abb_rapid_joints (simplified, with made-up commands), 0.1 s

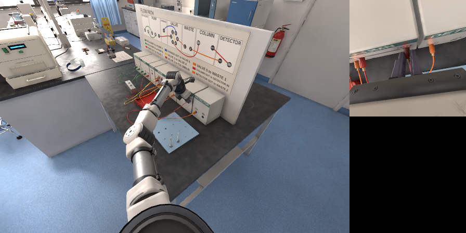R joints -17 71 62 58 -73 -76 28, 948 -190 110, 24 -43 -87, -87 -49 1, 11. Torso joints 684. Base. Head -8 44. Camera 250 -10 660, 71 -10 -69, -14 -99 0
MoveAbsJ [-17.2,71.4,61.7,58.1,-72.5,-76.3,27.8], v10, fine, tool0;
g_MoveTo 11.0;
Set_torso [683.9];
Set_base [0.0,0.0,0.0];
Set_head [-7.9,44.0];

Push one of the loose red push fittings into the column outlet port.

MoveAbsJ [-16.4,71.5,61.5,57.1,-72.4,-75.2,27.9], v50, fine, tool0;
g_MoveTo 0.1;
Set_base [0.1,-0.2,0.0];
